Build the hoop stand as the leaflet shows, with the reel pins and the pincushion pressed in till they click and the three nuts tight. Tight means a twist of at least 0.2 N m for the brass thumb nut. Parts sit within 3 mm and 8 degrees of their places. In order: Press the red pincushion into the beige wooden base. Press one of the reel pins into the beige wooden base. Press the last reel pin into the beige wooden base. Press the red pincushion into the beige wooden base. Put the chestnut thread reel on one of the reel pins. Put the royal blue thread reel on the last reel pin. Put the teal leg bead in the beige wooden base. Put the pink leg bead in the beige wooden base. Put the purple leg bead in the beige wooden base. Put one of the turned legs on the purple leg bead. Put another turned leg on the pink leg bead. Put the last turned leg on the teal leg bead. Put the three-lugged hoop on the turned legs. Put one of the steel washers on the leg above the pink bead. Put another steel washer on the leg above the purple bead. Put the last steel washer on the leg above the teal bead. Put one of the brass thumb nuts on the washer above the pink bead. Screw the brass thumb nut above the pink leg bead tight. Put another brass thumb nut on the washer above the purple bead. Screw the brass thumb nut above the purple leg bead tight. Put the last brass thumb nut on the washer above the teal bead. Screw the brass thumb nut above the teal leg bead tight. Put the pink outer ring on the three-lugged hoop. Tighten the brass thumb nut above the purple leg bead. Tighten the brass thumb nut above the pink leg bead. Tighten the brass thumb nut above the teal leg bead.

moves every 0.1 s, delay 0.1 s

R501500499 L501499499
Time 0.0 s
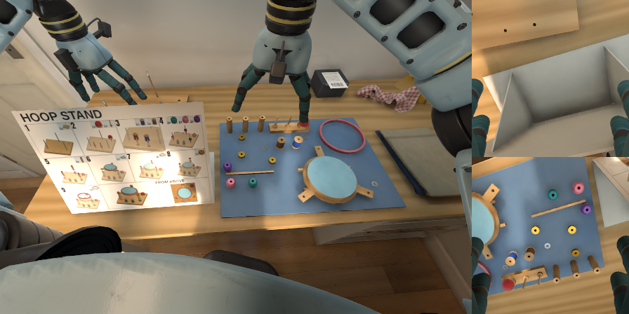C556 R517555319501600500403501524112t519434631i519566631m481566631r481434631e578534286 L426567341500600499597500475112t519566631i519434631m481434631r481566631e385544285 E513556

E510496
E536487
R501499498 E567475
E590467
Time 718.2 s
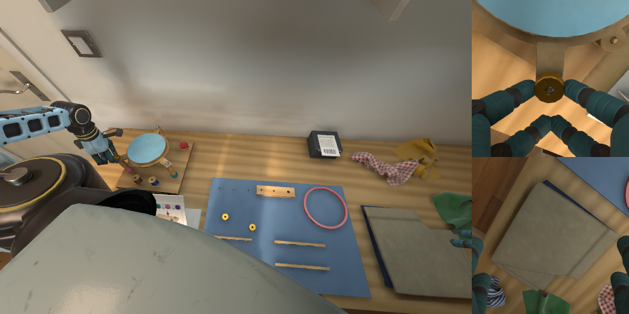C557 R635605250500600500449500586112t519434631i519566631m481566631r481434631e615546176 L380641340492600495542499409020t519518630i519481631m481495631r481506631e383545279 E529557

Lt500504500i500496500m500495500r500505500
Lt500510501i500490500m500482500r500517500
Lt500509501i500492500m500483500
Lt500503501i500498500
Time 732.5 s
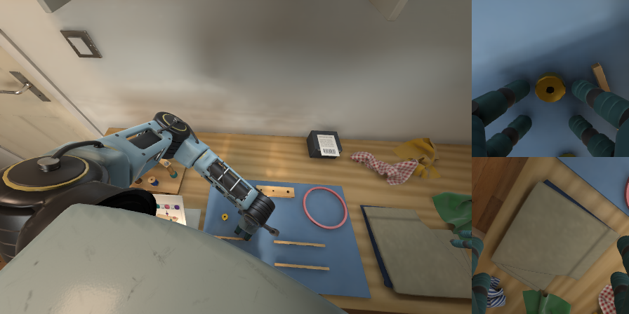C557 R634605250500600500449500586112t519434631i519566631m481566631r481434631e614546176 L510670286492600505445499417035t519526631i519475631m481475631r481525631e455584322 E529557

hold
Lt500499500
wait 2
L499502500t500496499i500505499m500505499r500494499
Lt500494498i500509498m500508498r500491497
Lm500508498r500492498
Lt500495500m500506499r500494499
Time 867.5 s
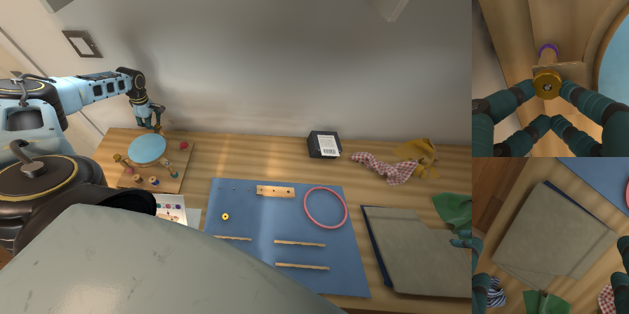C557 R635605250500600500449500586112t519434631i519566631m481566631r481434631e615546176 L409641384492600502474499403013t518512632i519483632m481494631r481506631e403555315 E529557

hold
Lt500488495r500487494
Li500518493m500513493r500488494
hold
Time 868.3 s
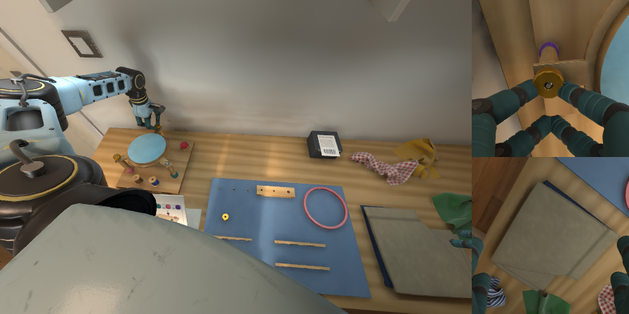C557 R635605250501600500449500586112t519434631i519566631m481566631r481434631e615546176 L409641383491600501474499403011t518512631i519485632m481496630r481505631e403555314 E529557

Lt501514500i500486500m500481501r500518501
Lt501509500i500492500
Li500499500
hold
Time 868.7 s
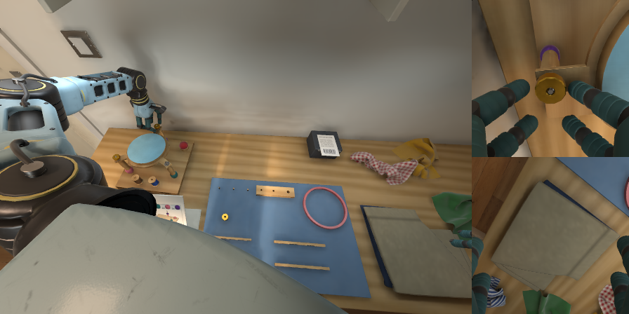C557 R635605250500600500449500586112t519434631i519566631m481566631r481434631e614546176 L409642383491600501474499403034t518524630i519473631m481479631r481521631e403555314 E529557

L499501499
hold
hold
hold
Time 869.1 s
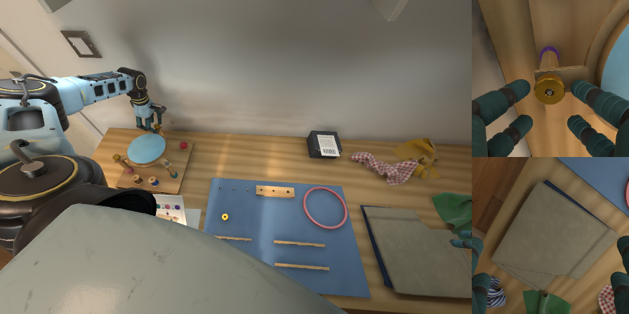C557 R635605250500600500449500586112t519434631i519566631m481566631r481434631e614546176 L409642383491600501474499403034t519525631i519475631m481476631r481524631e403555314 E529557

L499501501501503501500
L499501501501507501500
L499501502501512500500
L499501502501514500500
L500501502501514500500
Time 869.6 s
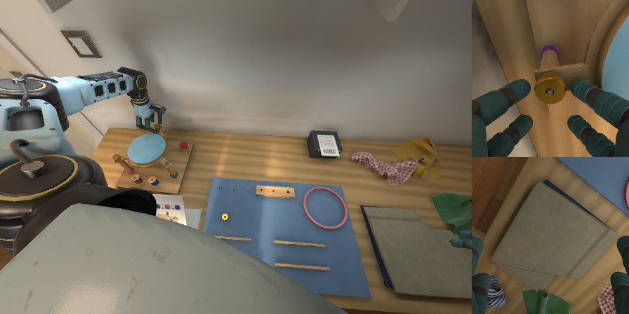C557 R635605250500600500449500586112t519434631i519566631m481566631r481434631e614546176 L409641384491600502467499406034t519525631i519475631m481476631r481524631e403555314 E529557

L500501501500511500500
L500501501500507500500
hold
hold
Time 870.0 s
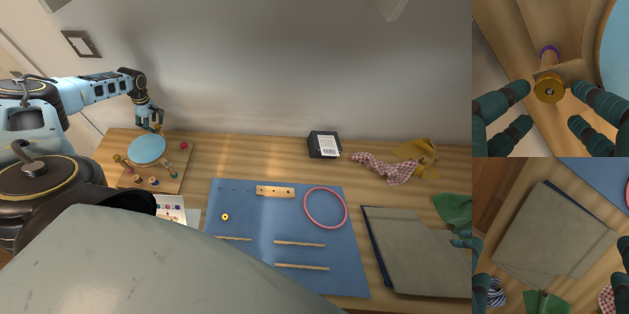C557 R635605250500600500449500586112t519434631i519566631m481566631r481434631e614546176 L410641384492600503454499411034t519525631i519475631m481476631r481524631e403555314 E529557

hold
hold
L500501499t500496501i500505500m500505500r500494500
hold
Lt500495500i500505500m500505500r500494500
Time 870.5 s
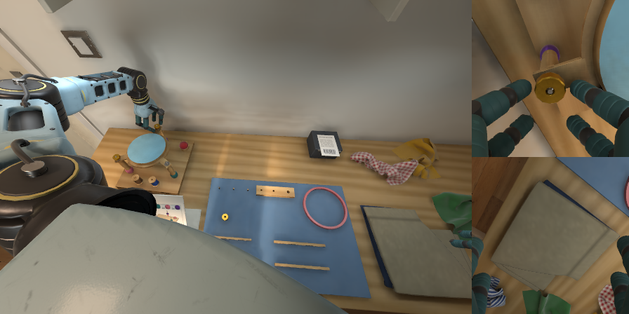C557 R635605250500600500449500586112t519434631i519566631m481566631r481434631e614546176 L410641385492600503453499412030t519523631i519477631m481478631r481522631e403555314 E529557

L500502500t500494500i500505500m500505500r500494500
Lt500494500i500506500m500505500r500494500
Lt500495500i500506500m500505500r500494500
Lt500494500i500506500m500505500r500494500
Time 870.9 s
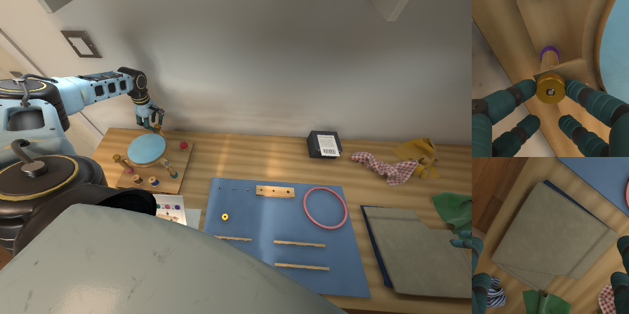C557 R635605250500600500449500586112t519434631i519566631m481566631r481434631e614546176 L410641385492600503453499412020t519518631i519481632m481483631r481515631e403555314 E529557

L499502500i500507499m500505500r500494500
Lt500494500i500508499m500505500r500494500
Lt500499499i500508499m500505500r500494500
Li500505499m500505500
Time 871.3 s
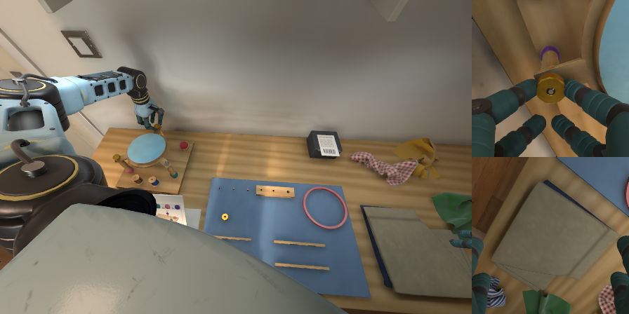C557 R635605250500600500449500586112t519434631i519566631m481566631r481434631e614546176 L410641385492600503453499412015t519516632i519484632m481489631r481508631e403555315 E529557

Li500502499m500505500
Lt500496499i500506498m500503499r500497499
Lt500492498i500512496m500507496r500492496
Lt500488496i500518493m500512493r500486492
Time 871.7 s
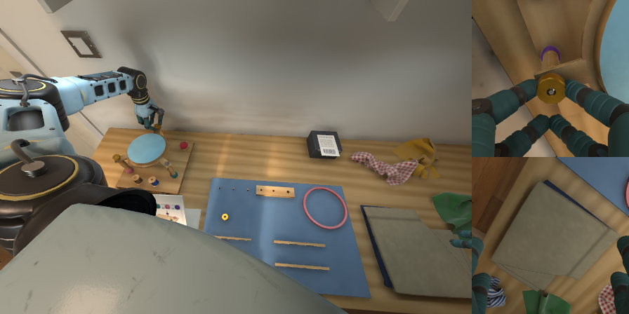C557 R635605250500600500449500586112t519434631i519566631m481566631r481434631e614546176 L410641385492600503453499412015t519516631i519484632m481493631r481505631e403555314 E529557

Li500518492m500513493r500486492
Lt500489496i500518493
Lr500488494
hold
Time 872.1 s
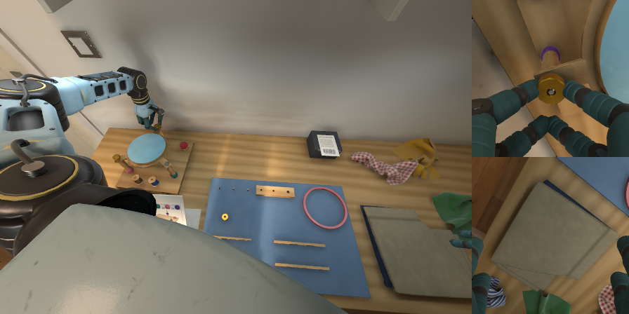C557 R635605250500600500449500586112t519434631i519566631m481566631r481434631e614546176 L410641385492600503453499412013t519515631i519486631m481494630r481502630e403555314 E529557

hold
hold
Lt500492497i500514494m500509495r500492495
Lt500499499i500504497m500497499r500505499
Lt500507500i500493499m500485501r500518501
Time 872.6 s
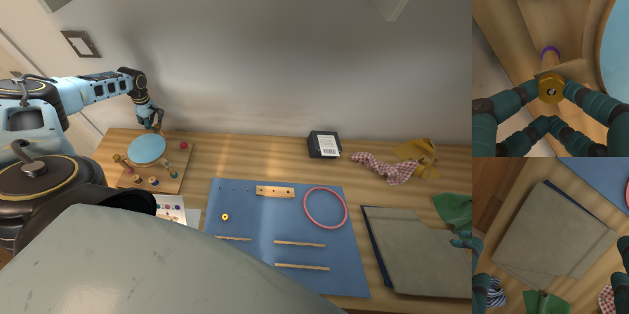C557 R635605250500600500449500586112t519434631i519566631m481566631r481434631e614546176 L410641385492600503453499412013t519515631i519486631m481494630r481503630e403555314 E529557

Lt500508501i500490500m500482502r500520502
Lt500508501i500490501
Li500495500r500509500
Li500498500m500497500
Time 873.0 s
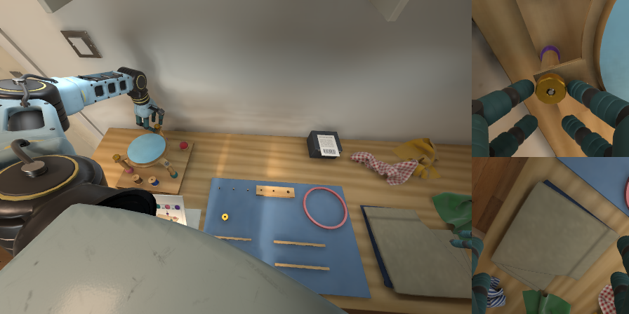C557 R635605250500600500449500586112t519434631i519566631m481566631r481434631e614546176 L410641385492600503453499412030t519523631i519477631m481479631r481521631e403555314 E529557

hold
Lt500499500
Lt500499500
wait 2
L500501500501504500500
L500501500501508500500
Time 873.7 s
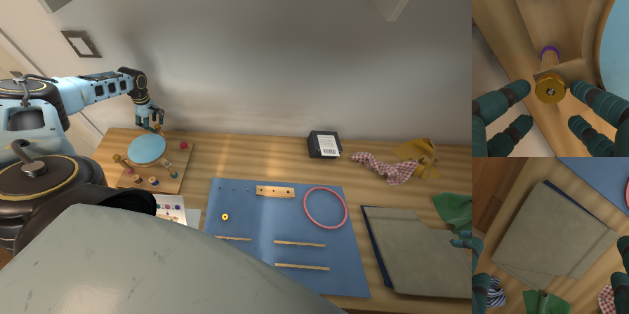C557 R635605250500600500449500586112t519434631i519566631m481566631r481434631e614546176 L410641385492600503453499412033t519525631i519475631m481476631r481525631e403555314 E529557

L500501501501511500500
L500502501501510500500
L500502500501507500500
hold
